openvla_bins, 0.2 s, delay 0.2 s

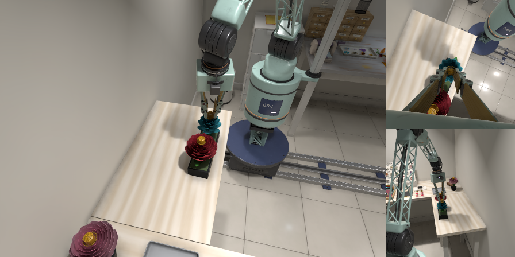R 71 -68 912, 0 55 84, 100 -2 1, 24. Base. Camera 788, 0 -71 -70

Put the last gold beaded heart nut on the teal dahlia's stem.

127 127 129 128 147 145 26 128 128 128
